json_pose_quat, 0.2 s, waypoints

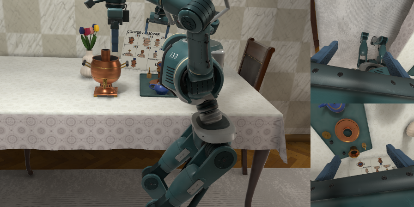R 124 -627 1122, 11 -26 -96, 99 -9 14, 110. L 352 224 1230, 0 0 -100, 0 -100 0, 110. Base. Camera 334 1353 1466, -11 -92 -37, -99 9 5
{"right": {"position": [0.124, -0.627, 1.122], "rotation": [0.135, 0.736, 0.662, -0.045], "gripper": 0.110}, "left": {"position": [0.352, 0.224, 1.230], "rotation": [0.000, -1.000, -0.001, 0.000], "gripper": 0.110}, "base": [0.000, 0.000, 0.000]}

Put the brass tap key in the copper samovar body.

{"right": {"position": [0.102, -0.637, 1.134], "rotation": [0.150, 0.702, 0.688, -0.106]}, "left": {"position": [0.352, 0.224, 1.229]}}
